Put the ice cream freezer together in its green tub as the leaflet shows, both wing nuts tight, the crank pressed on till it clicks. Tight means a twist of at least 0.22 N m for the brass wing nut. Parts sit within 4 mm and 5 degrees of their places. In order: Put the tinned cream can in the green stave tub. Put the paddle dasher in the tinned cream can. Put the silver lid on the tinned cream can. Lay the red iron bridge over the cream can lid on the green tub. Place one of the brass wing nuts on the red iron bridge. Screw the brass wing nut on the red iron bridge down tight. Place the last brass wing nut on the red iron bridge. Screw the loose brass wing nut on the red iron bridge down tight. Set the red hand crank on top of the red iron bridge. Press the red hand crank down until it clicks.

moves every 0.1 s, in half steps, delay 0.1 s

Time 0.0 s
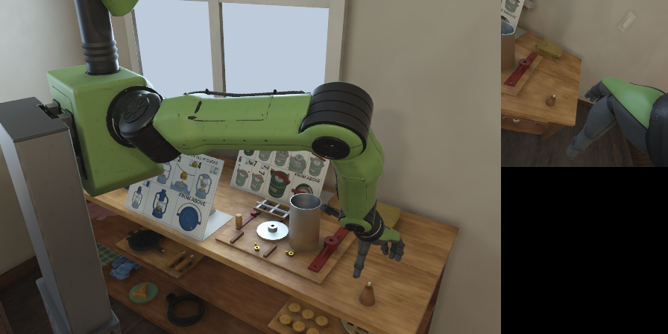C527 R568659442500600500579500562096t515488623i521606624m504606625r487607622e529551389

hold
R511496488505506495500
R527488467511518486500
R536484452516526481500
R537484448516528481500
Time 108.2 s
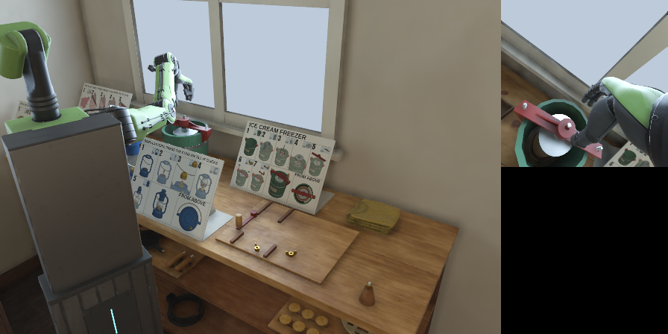C527 R422640695499600502552499585068t515505625i524588626m506588625r490540566e416624606

Rt500490500i498509501m499509501r499500525
Rt500485499i498514499m498514500r498526550
Rt500486498i498509499m498515500r497554551
Ri499508498r498565530
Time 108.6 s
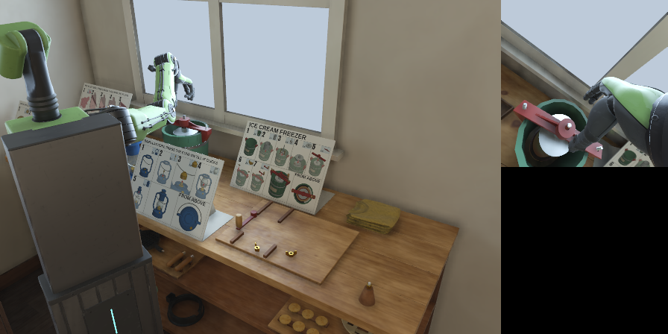C527 R422640695499600502552499585091t515493624i522600626m505599626r489548605e416624606

hold
Rr500518498
Rr500506499
B500500495
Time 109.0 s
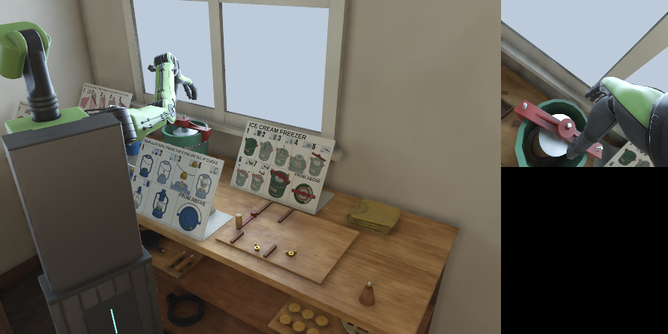C527 R421640695499600502552499585096t515488623i521606624m504606625r487604622e416624606

B500500484
B500500472
R504498499 B500500472
B499500483
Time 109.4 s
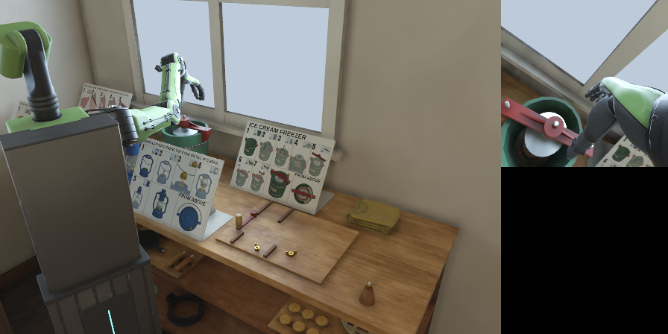C527 R432640692499600502556499583096t515488623i521606624m504606625r487607622e421624604

B494500490
R494500501 B484500483
R501498496 B472501470
B461502456
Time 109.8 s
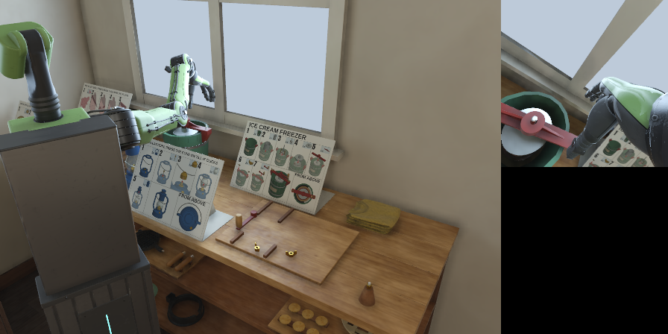C527 R444641687500600501560499580096t515488623i521606624m504606625r487607622e428624600

B451502446
R505496497 B443503438
B438504431
R501496496 B434505425
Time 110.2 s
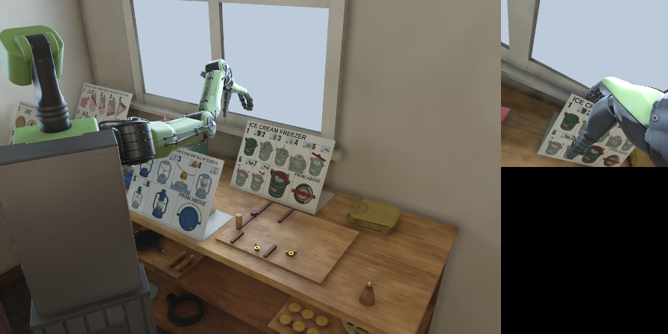C527 R488640653500600502573499568096t515488623i521606624m504606625r487607622e454624574

B432505425
B432505426
B436504430
B441504435
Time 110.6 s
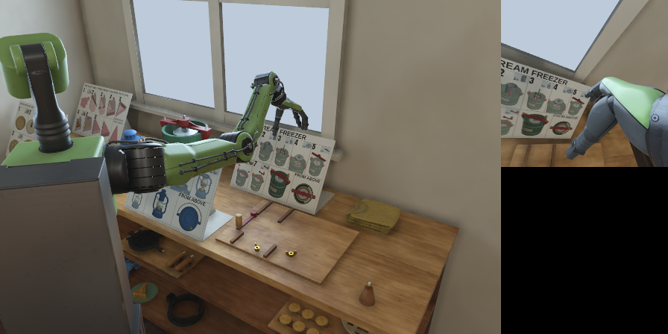C527 R536640598500600502586499550096t515488623i521606624m504606625r487607622e485623529

B448503442
R497502504 B456502451
B466502464
R494502507 B477501475
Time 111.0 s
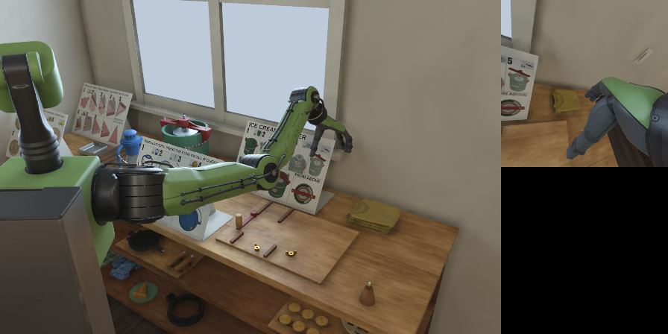C527 R562640553500600502593499536096t515488623i521606624m504606625r487607622e502623490

R494502507 B489501489
R494502511
hold
hold
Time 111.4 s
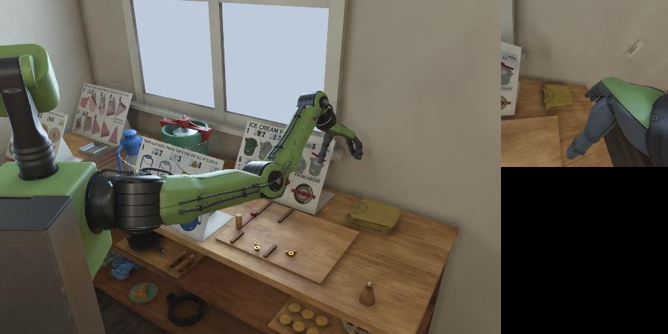C527 R565640545501600502594499533096t515488623i521606624m504606625r487607622e504623479

hold
R501498494500500500500
hold
hold
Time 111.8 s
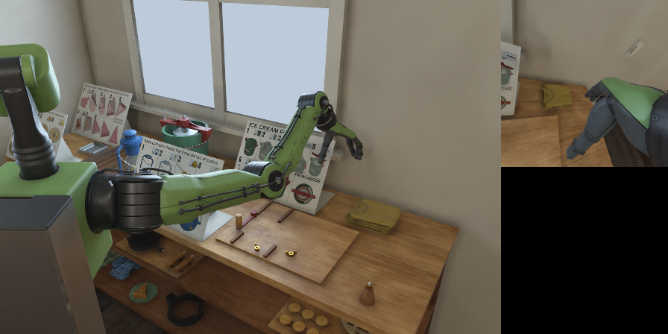C527 R566640544501600502594499533096t515488623i521606624m504606625r487607622e505624479

hold
hold
R472534507494496499500t500506502i500497501m500497500r500498500 B500500500
R442572513488494498500t500517502i500489502m500489500r500489500
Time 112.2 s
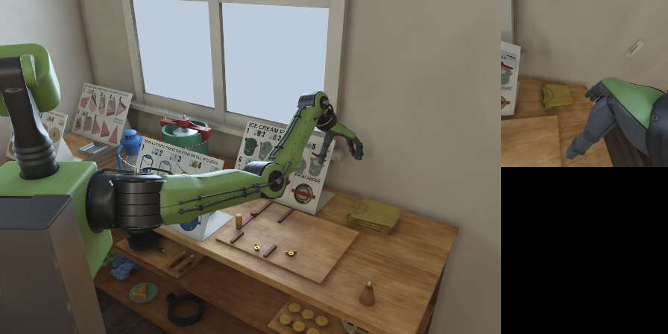C527 R565640544501600502594499533096t515488623i521606624m504606625r487607622e505624479

R427594516486492497500i500488501m500488500r500489500
R429590510489490496500t500512500i500487500m500488500r500490499
R427588506491488496500t500508499i500490499m500488500r500489500
R426586503494488499500t500510500i500489500m500488500r500489500
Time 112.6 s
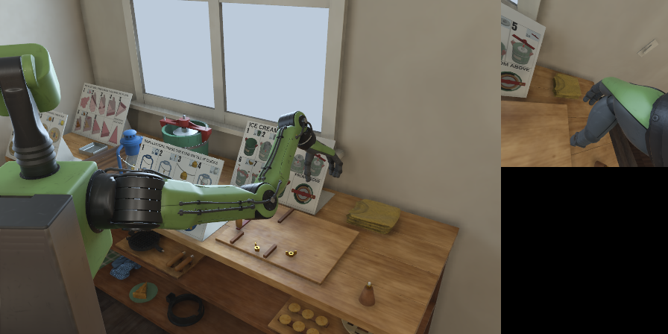C527 R551659546504600493592499540072t515505625i521591625m504593625r487594622e500638477

R424586501496488499500t500513500i500488500m500488500r500488500
R423584499498488500500i500488500m500488500r500488500
R424582495500486500500t501508499i500495500m500498500r500494500
R422580492500484502500t500499500i500498500m500498500
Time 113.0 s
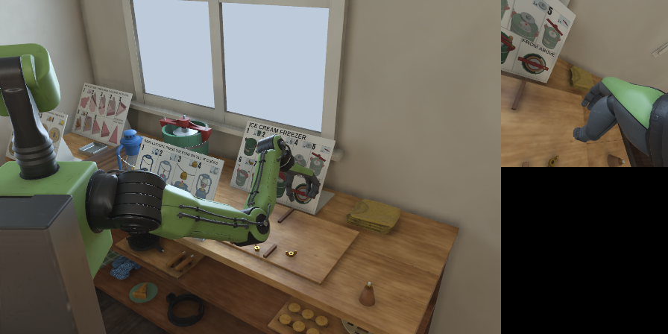C527 R535677545506599491588499548045t515517625i521577625m504578625r487579622e495653471

R418580489502484502500t500504499i500496499m500497499r500497500
R417578485505486503500t501516496i500488498m500492498
R416576483505486505500t500503500i500498500m500499500
R415572479507484507500t500496501i500503501m500500501
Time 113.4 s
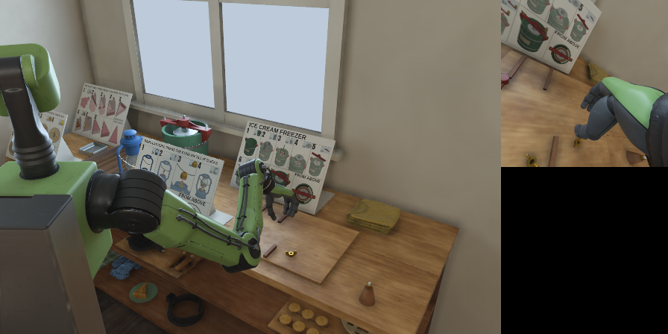C527 R518694542506600494582499557030t516527623i521570624m504573624r487576622e489666461

R413570476509484508500t499490502
R420564473508486510500
R448540483505492507500
R478514496
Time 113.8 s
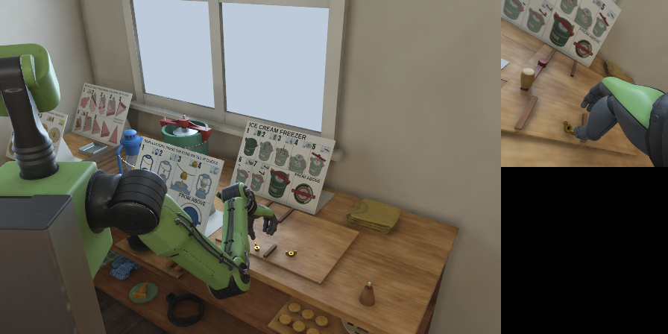C527 R502708537501600499576500565041t515519624i521575625m504575626r487575622e482676449

hold
R498502502
hold
hold
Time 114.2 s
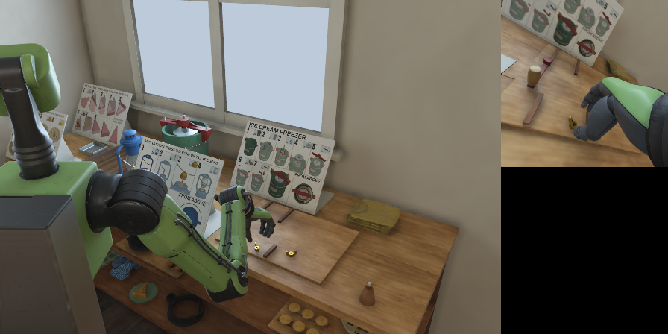C527 R500708537500600500575500566041t515519624i521575625m504575626r487575622e481677448

hold
R502500502
hold
hold
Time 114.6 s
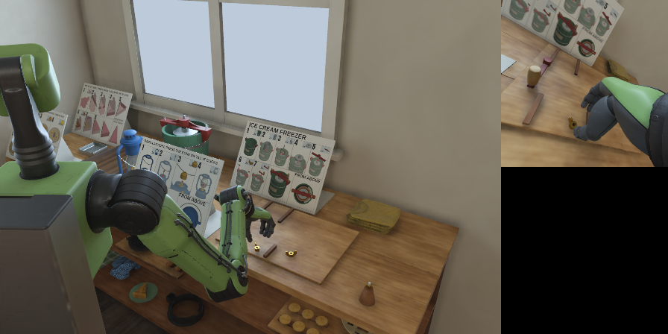C527 R501708537500600500575500566041t515519624i521575625m504575626r487575622e481677448

hold
R499522496500496500500
R499544494500494500500
R499552494500492500500
R500542498502492500500
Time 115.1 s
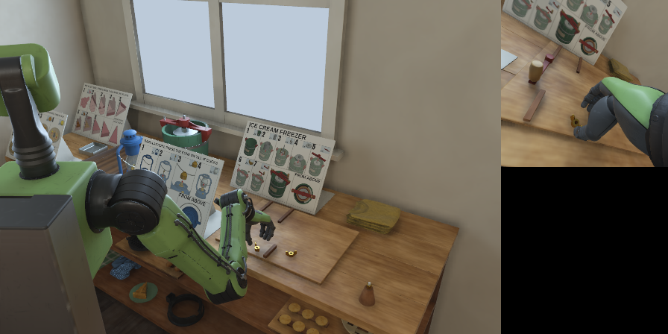C527 R500713536500600500574500567041t515519624i521575625m504575626r487575622e480678446

R500534500
R500524500500496500500
R500512500
hold
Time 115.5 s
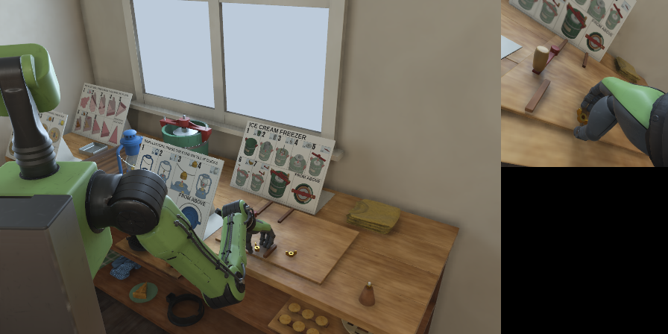C527 R501720536500600500571500570041t515519624i521575625m504575625r487575622e479679444

hold
R498504500t500505500i500495500m500495500r500495500
R498502500
Rt500505500i500495500m500495500r500494500
